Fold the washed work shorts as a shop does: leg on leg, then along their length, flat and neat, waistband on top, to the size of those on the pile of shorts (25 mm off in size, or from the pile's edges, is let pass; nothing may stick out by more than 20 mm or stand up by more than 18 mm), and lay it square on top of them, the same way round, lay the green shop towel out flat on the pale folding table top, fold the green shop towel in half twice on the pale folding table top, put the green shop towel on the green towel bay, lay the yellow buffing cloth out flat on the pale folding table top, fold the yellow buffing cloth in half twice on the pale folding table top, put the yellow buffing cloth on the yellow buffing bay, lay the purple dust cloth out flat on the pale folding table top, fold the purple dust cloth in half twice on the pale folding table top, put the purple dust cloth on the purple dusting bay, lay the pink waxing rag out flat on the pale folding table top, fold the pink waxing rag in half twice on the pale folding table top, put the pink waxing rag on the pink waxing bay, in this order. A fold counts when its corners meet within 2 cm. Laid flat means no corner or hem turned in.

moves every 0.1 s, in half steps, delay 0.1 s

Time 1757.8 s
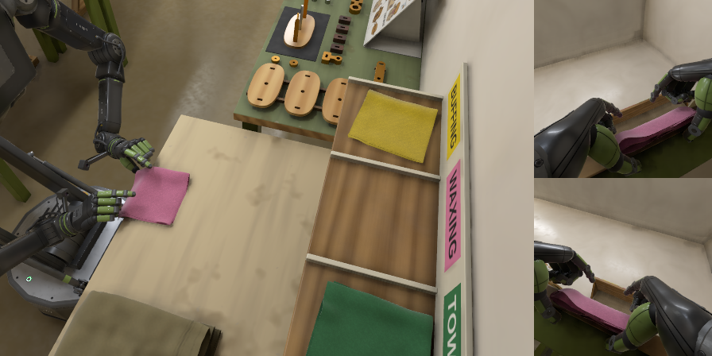C555 R419723381596521518522402498057t515497624i514596626m506544575r490541566l479539559e345693315 L426724406573522435480597510057t515503624i515405626m506457574r490460566l478461560e382705508

R492494500 L494490504
R492490500e502492494 L494488504
R494488500 L496486504
R496484500 L496484502
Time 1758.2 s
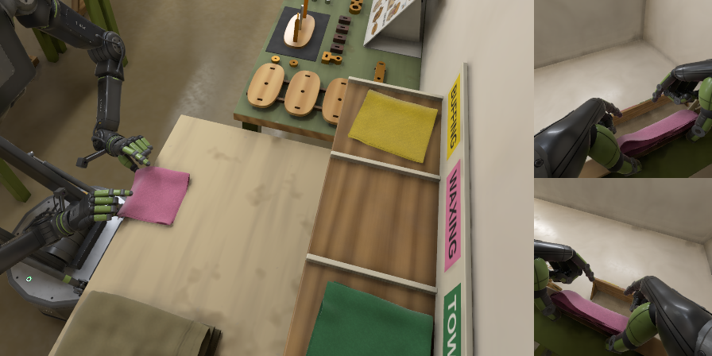C555 R417722381596522518522403499057t515497624i514596626m506544575r490541566l479539559e345692314 L425722407573522435480597510057t515503624i515405626m506457574r490460566l478461560e381705510

R496482500 L496484502
R496482500 L496484500
R496482500 L496486500
R498484500 L496486500
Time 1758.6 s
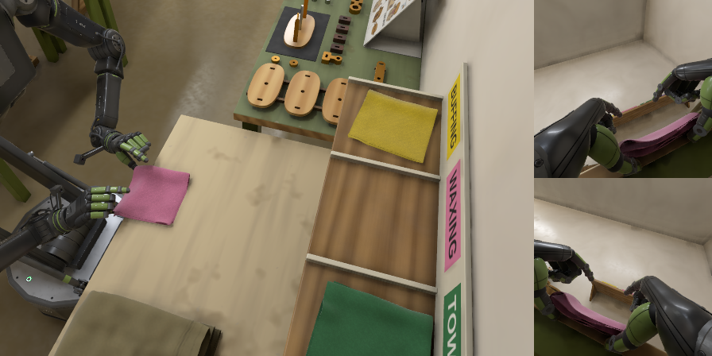C555 R416719381596522518522403499057t515497624i514596626m506544575r490541566l479539559e345691313 L424719407573522435480597510057t515503624i515405626m506457574r490460566l478461560e381704511

R498488500 L496486502
R498490502 L496488502
R498492502 L498492500
L498496500
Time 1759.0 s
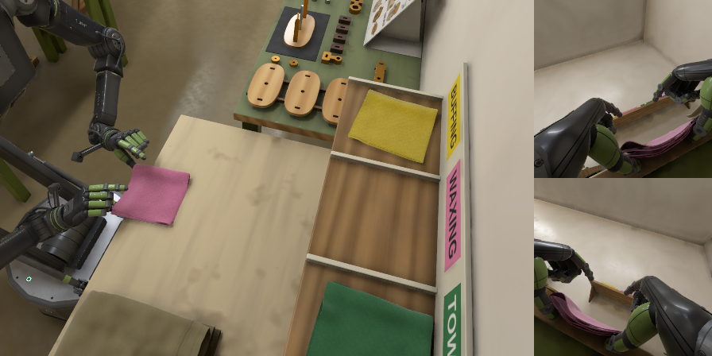C555 R416716381596522518522403499057t515497624i514596626m506544575r490541566l479539559e344690312 L424716407573522435480597510057t515503624i515405626m506457574r490460566l478461560e381703512

hold
hold
hold
R500502500500500502500t500512500i500490500 L498502500502500502500t500488500i500510500
R498506500500500506500 L498508500502500506500
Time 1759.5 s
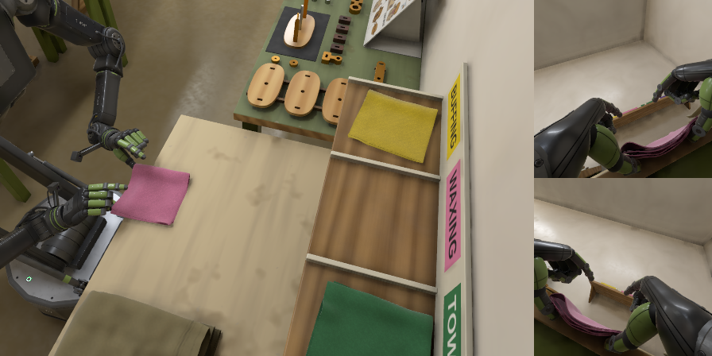C555 R416716381596522518522403499057t515498624i514595626m506544575r490541566l479539559e344690312 L423716407573522435480597510057t515502624i515405626m506457574r490460566l478461560e381703512

R498510500502500510500t500511500i500491500 L498512500504500508500t500488500i500510500
R498512498502500512500t500511500i500490500 L498514498504500510500t500489500i500510500
R498510498502500514500t500499500i500499500 L498510500504500512500t500499500i500500499
R500508500500500514500t501504500i501497500m500500499r500500499l500500499 L500504500504500512500t500495500i500504500m500500499r500499498l501500499
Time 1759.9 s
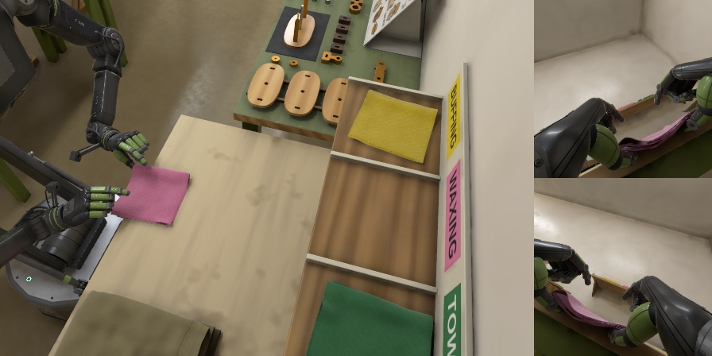C555 R416719381594530519531405497034t515513625i514581626m506544575r490541566l479539559e343689311 L423719407571530436472595513033t515486624i515419626m506457574r490460566l478461560e380703513

R502502500500500512500t500502500i500495500r500499500l500499500 L502500500506500512500t500498500i500504500m499500500r500499500l501500500
R502498500502500512500t500503500i500496500 L502496498506500512500i500505500
R504496498504500514500t500504500i500496500l500500501 L502494498504502514500m500500501r500500501
R506494498502498514500i500495499 L502494500502502514500t501494499i501506499m501500499r500500499l500500499e508490508
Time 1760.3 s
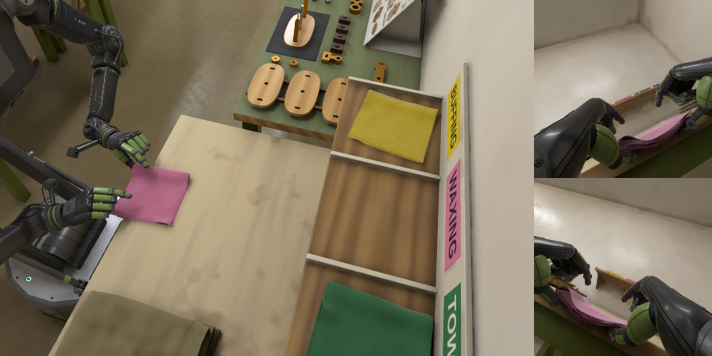C555 R416720381591538519539408496031t515514625i515578626m506544574r490540566l479539559e343688310 L423719406568537437465592517030t515485624i515423626m506457574r490459566l479461560e380703514

R504492500502498510500t500508499i501491498m500500498r500501498l500501498 L504492500502502510500t501499500i500502500m501500500r500501500l500501500
R502492502502498506500t500501500i500500499m500500501r500501500l501500500 L502490500502502506500t500494499i500506499m500500499r500500499l500500499
Ri500503500m500500501 Lt500501500i500498500m500500501r500500501l500500501
Rr500500501l500500501 Li500497500
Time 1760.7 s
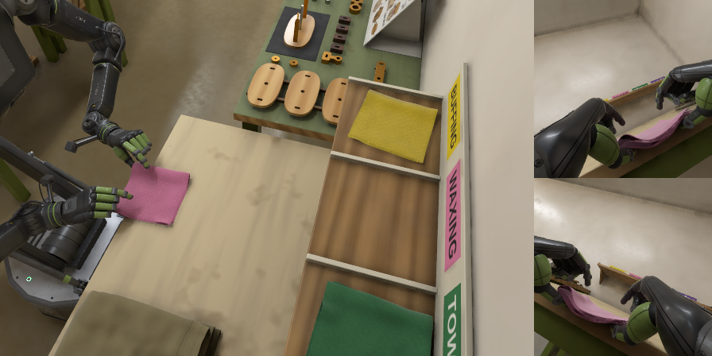C555 R417719381588543521545411495024t515519624i515573625m506543573r490541565l479539559e342686308 L424718406564543436459589519023t515480624i515428625m506457574r490460565l479461559e381701515

R500498500i500502501 L500498500
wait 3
R500498500
hold
hold
R498500500t500506500i500494500 L498502502t500495500i500504500
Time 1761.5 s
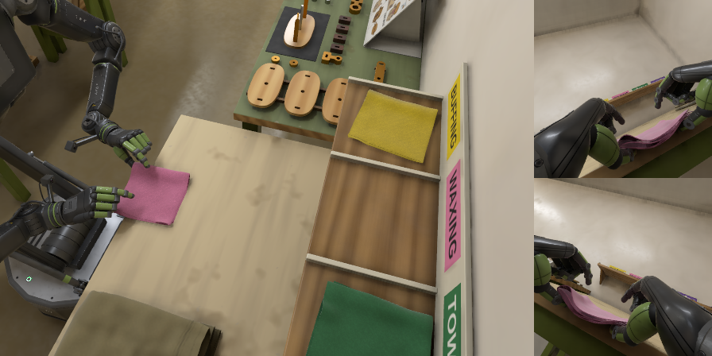C555 R417719381588543521545411495028t515517625i515577626m506543574r490541566l479539560e342686308 L424718406564543436459589519027t515482624i515424625m507457574r490460566l479461560e381701516

R496502500 L498504502
R496504500t500506500i500494500 L496504502i500504500
Rt500505500i500494500 L496502500t500497500i500504500
R496502502t500505500i500494500 L496502500t500497500
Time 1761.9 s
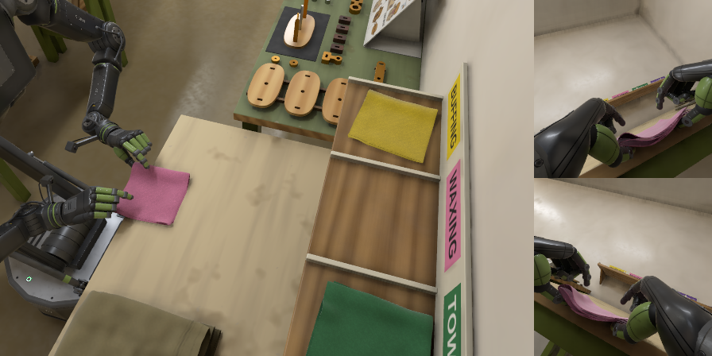C555 R417719381588543521545411495018t515523625i515571626m506543574r490541566l479539560e342686308 L423719406564543436459589519021t515478624i515428625m507457574r490460566l479461560e381701515

R496502502t500505500i500494500 L498504500t500497500i500504500
R496502502t500505500i500494500 L498504502t500497500i500504500
R496504502t500505500i500494500 L496504502t500497500
R494504502t500505500i501493500e506500502 L496504502t500497500i500504500
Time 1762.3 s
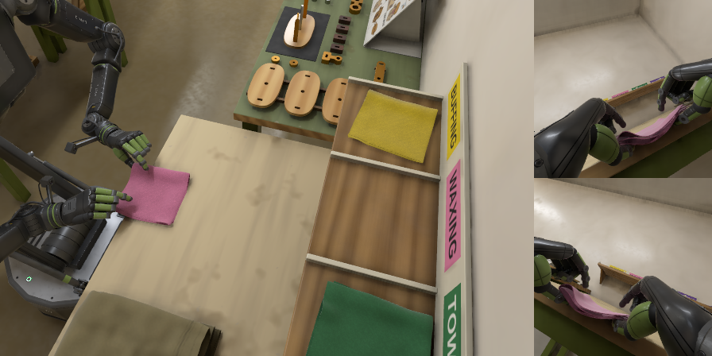C555 R416720381588543521545411495010t515529625i515564626m506543574r490541566l479539560e342686308 L423720406564543436459589519016t515475624i516432625m507457574r490460566l479461560e381701515

R494504502t500505500i501493500 L496502502t500497500i500504500
R496502502t500505500i501493500 L496502502t500497500i500504500
R496502500t500506500i501493500 L496502502t500496500i500504500
R496502500t500506500i501493499 L498504502t500502500i500504500
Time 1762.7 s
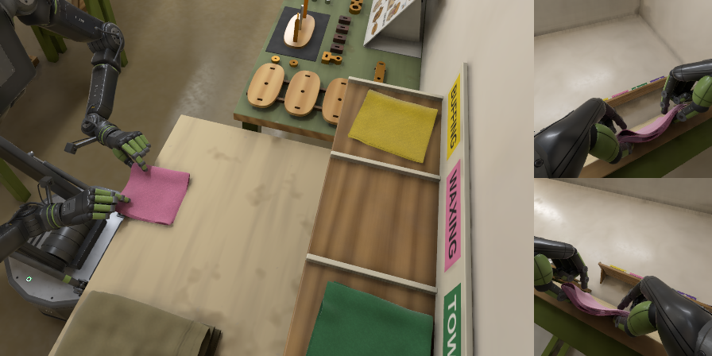C555 R415721381588543521545411495000t515534625i516556626m506543574r490541566l479539560e343686308 L422721407564543436459589519010t515472624i516436625m507457574r490460566l479461560e380701516

R496504498t500506500i501492498 L496504502i500504500
Rt500509499 Li500504500
Rt500508498 Li501504500
Rt501513496i502488496m500500498r500500498l500500498 L500498502i501504500
